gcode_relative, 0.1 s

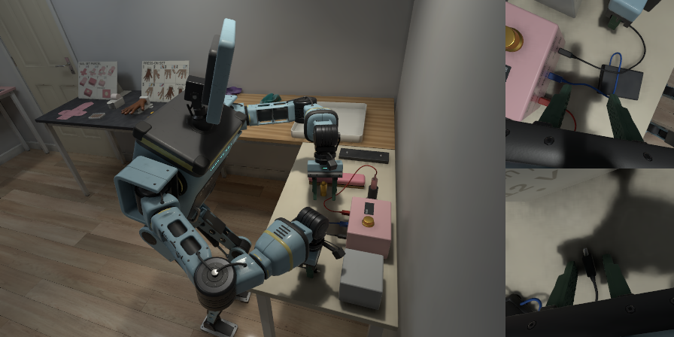R 521 -169 812, -1 1 -100, -6 -100 -1, 35. L 524 23 953, 6 -34 -94, -98 -18 0, 50. Base. Camera 643 -763 1649, -35 74 -58, 93 35 -11

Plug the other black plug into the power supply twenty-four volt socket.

T1 G91 G1 X0.0 Y0.0 Z0.0 A0.0 B0.0 C0.0 S20.3
